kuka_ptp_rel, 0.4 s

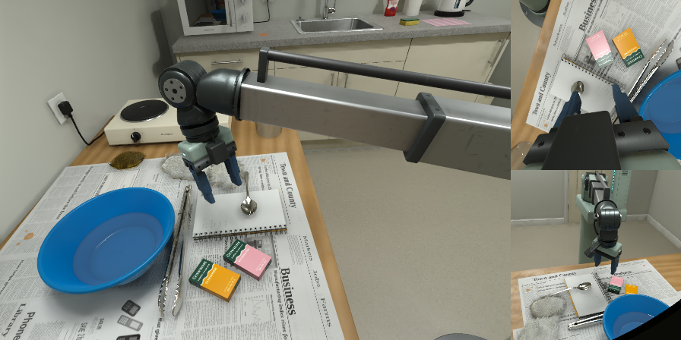R joints -75 98 180 244 5 -109 -144, 262 847 154, -13 -17 -98, -65 76 -5, 60. Camera -138 768 521, 78 1 -63, -3 -100 -5

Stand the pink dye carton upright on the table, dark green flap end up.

PTP_REL {A1 -2.38, A2 -4.01, A3 -0.3, A4 -1.5, A5 2.68, A6 -1.65, A7 -9.08}
